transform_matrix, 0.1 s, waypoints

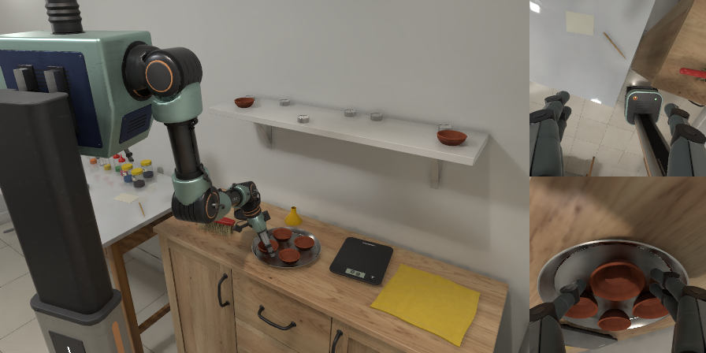R 425 -318 29, 18 -28 -94, 84 55 0, 89, tips 0 -54 146, 12 52 147, -12 53 147. L 482 335 273, 0 0 -100, 0 -100 0, 126, tips 0 75 145, 12 -74 147, -12 -74 147. Base. Camera -648 -700 834, 85 31 -43, 33 -94 -2
right matrix: -0.517 0.837 0.180 0.425 0.789 0.548 -0.278 -0.318 -0.332 -0.002 -0.943 0.029; gripper: 0.089; thumb: 0.000 -0.054 0.146; index: 0.012 0.052 0.147; middle: -0.012 0.053 0.147
left matrix: 1.000 0.000 -0.002 0.482 0.000 -1.000 -0.001 0.335 -0.002 0.001 -1.000 0.273; gripper: 0.126; thumb: 0.000 0.075 0.145; index: 0.012 -0.074 0.147; middle: -0.012 -0.074 0.147
base: 0.000 0.000 0.000

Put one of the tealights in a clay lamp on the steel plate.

right matrix: -0.517 0.837 0.180 0.424 0.789 0.548 -0.279 -0.318 -0.332 -0.002 -0.943 0.051; gripper: 0.090; index: 0.012 0.053 0.147
left matrix: 1.000 0.000 -0.001 0.482 0.000 -1.000 -0.001 0.335 -0.001 0.001 -1.000 0.273
base: 0.000 0.000 0.001
